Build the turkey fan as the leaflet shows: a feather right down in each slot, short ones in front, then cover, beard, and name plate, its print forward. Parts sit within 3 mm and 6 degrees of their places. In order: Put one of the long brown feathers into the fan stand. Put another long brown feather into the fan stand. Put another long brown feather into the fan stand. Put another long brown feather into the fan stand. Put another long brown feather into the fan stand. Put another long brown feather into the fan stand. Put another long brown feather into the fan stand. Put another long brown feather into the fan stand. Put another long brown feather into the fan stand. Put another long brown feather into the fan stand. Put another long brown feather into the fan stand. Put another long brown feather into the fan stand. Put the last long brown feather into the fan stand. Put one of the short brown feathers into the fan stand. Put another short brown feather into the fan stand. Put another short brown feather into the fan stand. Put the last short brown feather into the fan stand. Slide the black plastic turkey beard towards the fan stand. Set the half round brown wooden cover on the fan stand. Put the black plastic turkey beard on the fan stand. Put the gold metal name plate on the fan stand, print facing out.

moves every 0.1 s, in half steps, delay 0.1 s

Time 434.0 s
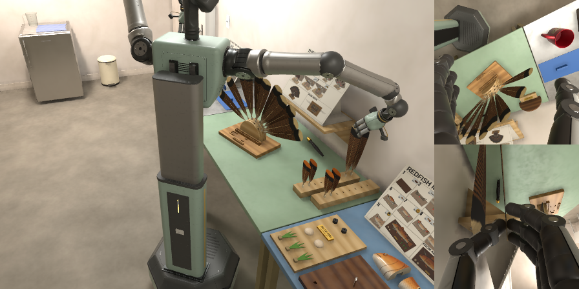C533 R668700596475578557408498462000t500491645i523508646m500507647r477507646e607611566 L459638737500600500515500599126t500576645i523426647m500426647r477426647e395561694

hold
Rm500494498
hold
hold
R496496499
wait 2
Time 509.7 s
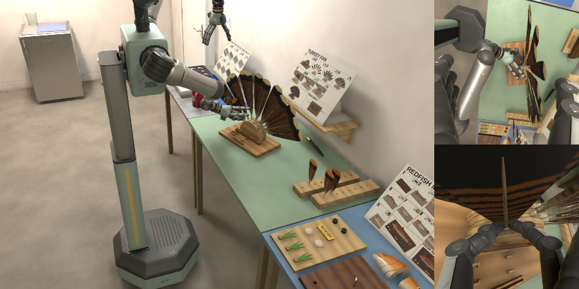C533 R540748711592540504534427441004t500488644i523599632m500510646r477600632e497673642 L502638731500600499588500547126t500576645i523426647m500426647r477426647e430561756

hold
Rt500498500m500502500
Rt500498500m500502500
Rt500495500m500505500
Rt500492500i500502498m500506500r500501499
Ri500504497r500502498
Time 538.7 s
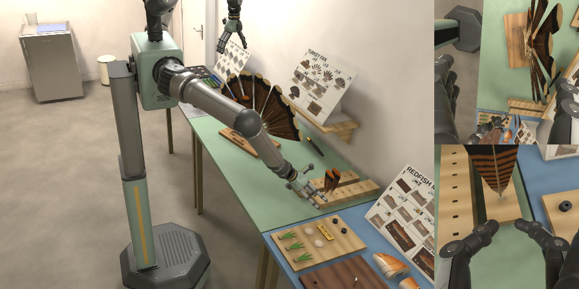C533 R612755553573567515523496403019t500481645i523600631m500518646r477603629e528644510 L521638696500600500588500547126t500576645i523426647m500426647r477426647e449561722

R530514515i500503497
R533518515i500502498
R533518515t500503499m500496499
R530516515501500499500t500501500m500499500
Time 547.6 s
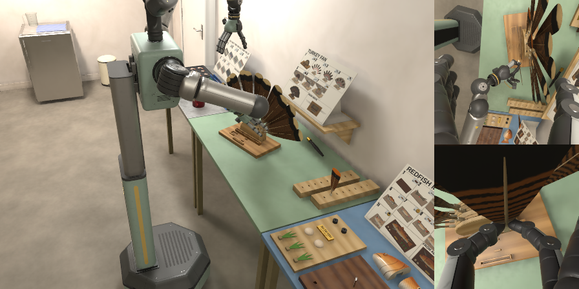C533 R554733675555568548549520415003t500489645i523597634m500509647r477596635e541657569 L521638697500600499588500547126t500576645i523426647m500426647r477426647e449561722

R488492547
R495494543501498501500
R505496535e492506526
R513500524
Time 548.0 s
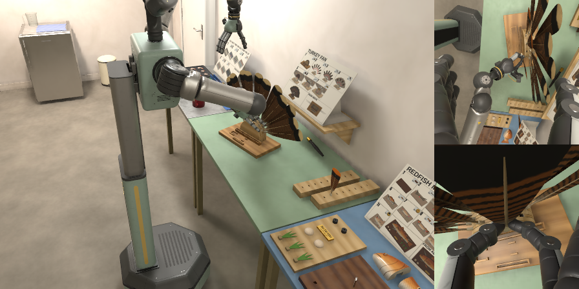C533 R553732685554568549550522416003t500489645i523597634m500509647r477596635e539658576 L521638697500600499588500547126t500576645i523426647m500426647r477426647e449561722

R517500520
R519498515
R514498511
R510500507
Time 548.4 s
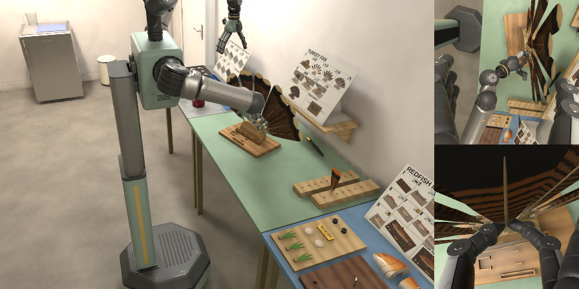C533 R557733689554568549550522416003t500489645i523597634m500509647r477596635e538658579 L521638697500600499588501547126t500576645i523426647m500426647r477426647e449561722

hold
hold
hold
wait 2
R500498494
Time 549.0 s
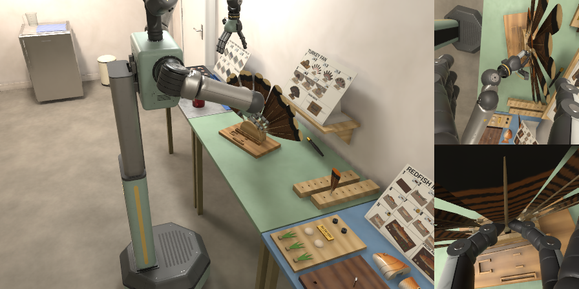C533 R557733689554568550550522416003t500489645i523597634m500509647r477596635e538658580 L521638697500600499588500547126t500576645i523426647m500426647r477426647e449561722

hold
hold
hold
R497500497
R496504499497504500500
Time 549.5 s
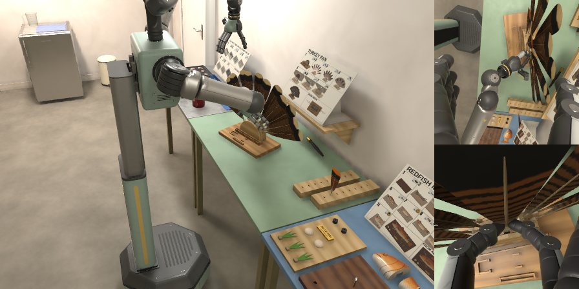C533 R558733689554568550550522416003t500489645i523597634m500509647r477596635e538658580 L521638697500600499588500547126t500576645i523426647m500426647r477426647e449561722

R496504499497506500500
R496504501497506500500
R497504500497504500500
R497506500
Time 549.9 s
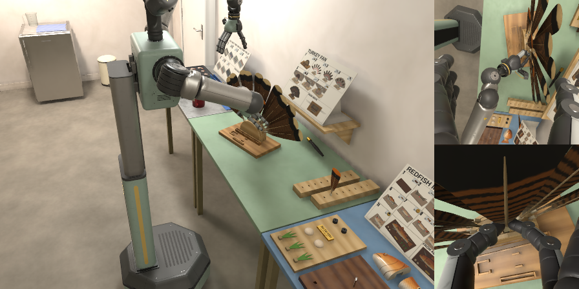C533 R557734689555569546547520414003t500489645i523597634m500509647r477596635e537660582 L521638697500600499588500547126t500576645i523426647m500426647r477426647e449561722

R499506499500502500500
R496506499
R496506499
R496506499
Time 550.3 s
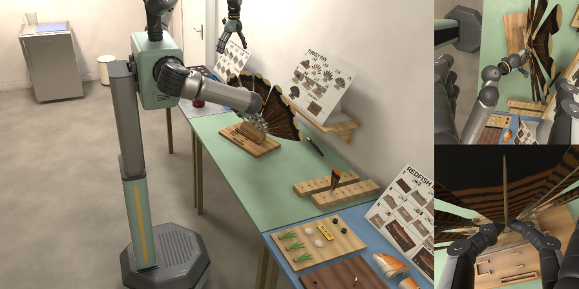C533 R557736690556569545545520413003t500489645i523597634m500509647r477596635e536661583 L521638697500600499588500547126t500576645i523426647m500426647r477426647e449561722

R497506500
R497506500
R496506499
R496506499
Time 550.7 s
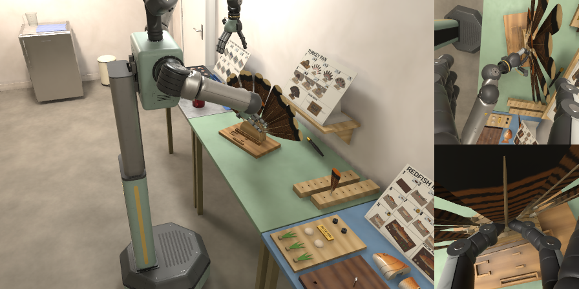C533 R557738690556569545545520413003t500489645i523597634m500509647r477596635e536661584 L521638697500600499588500547126t500576645i523426647m500426647r477426647e449561722

R497506500
R497506500
R497506497
R497506497
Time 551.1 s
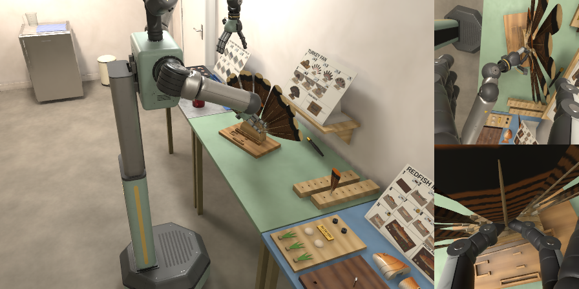C533 R556739690556569545545520413003t500489645i523597634m500509647r477596635e535662585 L521638697500600499588500547126t500576645i523426647m500426647r477426647e449561722

R499506499
R497506500
R497506500
R496506499
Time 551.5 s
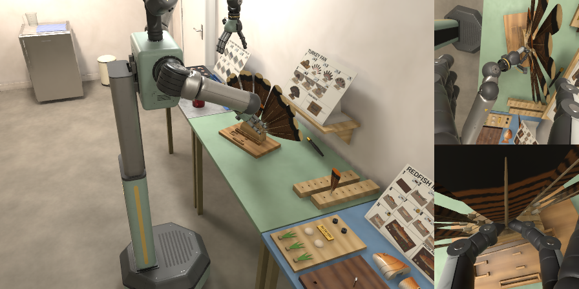C533 R556741691556569545545520413003t500489645i523597634m500509647r477596635e535662585 L521638697500600499588500547126t500576645i523426647m500426647r477426647e449561722

R496506499
R500498497
hold
hold
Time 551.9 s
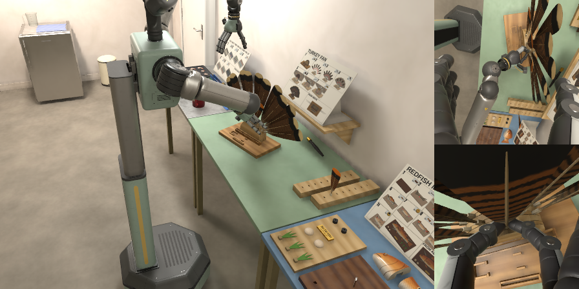C533 R556741691556569545545520413003t500489645i523597634m500510647r477596635e535662585 L521638697500600499588500547126t500576645i523426647m500426647r477426647e449561722

hold
R497498497
hold
Rt500500499i500503498m500499500r500503497
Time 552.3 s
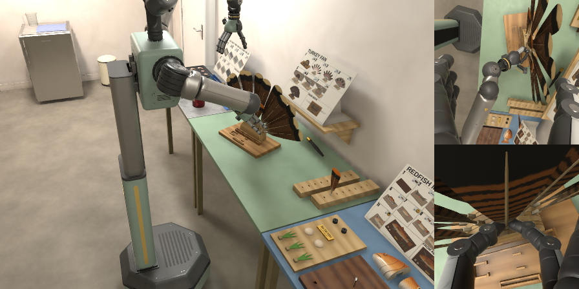C533 R556741691556569545545520413003t500489645i523597634m500509647r477596635e535662585 L521638697500600499588500547126t500576645i523426647m500426647r477426647e449561722

Rt500500499i500501499m500499500r500501499
Rt500499500i500499500m500501500r500501500
Ri500499501
Rt500499501m500502500
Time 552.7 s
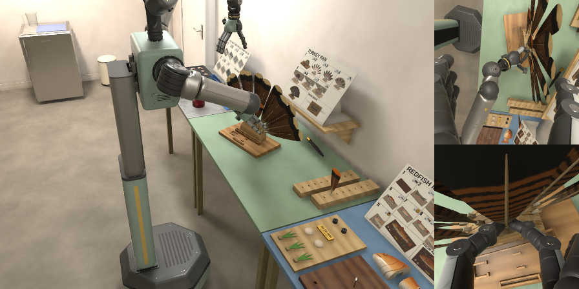C533 R556741691556569545545520413004t500488645i523597634m500510647r477595636e535662585 L521638697500600499588500547126t500576645i523426647m500426647r477426647e449561722

Rt500498500m500502500r500500501
Rt500496500m500505500r500501500
Rt500493500i500502499m500508500r500503498
Ri500503497m500506500r500504496
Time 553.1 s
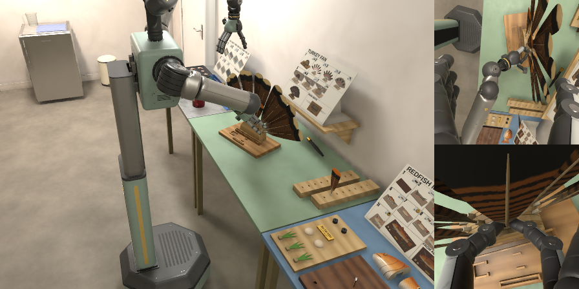C533 R556741691556569545545520413008t500487645i523598634m500512647r477596635e535662585 L521638697500600499588500547126t500576645i523426647m500426647r477426647e449561722

Ri500504497r500505496
hold
hold
Ri500503498r500503497
